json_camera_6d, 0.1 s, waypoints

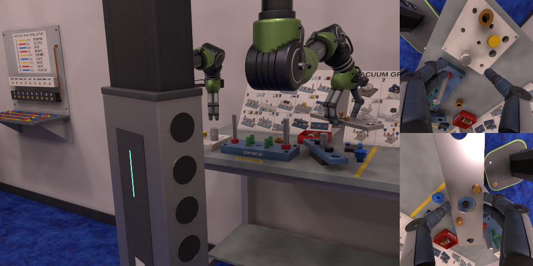R 425 -44 1092, 3 97 23, -93 11 -35, 51, tips 0 -34 145, 12 34 147, -12 34 147. L 54 -73 1426, 4 97 23, 5 -23 97, 66, tips 0 42 145, 12 -41 146, -12 -41 147. Base. Camera 387, -5 -97 -23
{"right": {"position": [0.425, -0.044, 1.092], "rotation": [0.370, 0.199, -0.907, -0.928, 0.113, -0.354], "gripper": 0.051, "thumb": [0.000, -0.034, 0.145], "index": [0.012, 0.034, 0.147], "middle": [-0.012, 0.034, 0.147]}, "left": {"position": [0.054, -0.073, 1.426], "rotation": [-0.998, 0.030, 0.062, 0.054, -0.230, 0.972], "gripper": 0.066, "thumb": [0.000, 0.042, 0.145], "index": [0.012, -0.041, 0.146], "middle": [-0.012, -0.041, 0.147]}, "base": [0.000, 0.000, 0.000]}

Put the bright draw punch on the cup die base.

{"right": {"position": [0.425, -0.048, 1.092], "rotation": [0.370, 0.199, -0.907, -0.928, 0.114, -0.354], "gripper": 0.036, "thumb": [0.000, 0.006, 0.129], "index": [0.012, -0.001, 0.134], "middle": [-0.012, -0.001, 0.135]}, "left": {"position": [0.054, -0.073, 1.426], "rotation": [-0.997, 0.033, 0.066, 0.056, -0.233, 0.971], "gripper": 0.066, "thumb": [0.000, 0.042, 0.145], "index": [0.012, -0.041, 0.146], "middle": [-0.012, -0.041, 0.146]}, "base": [0.000, 0.000, 0.000]}
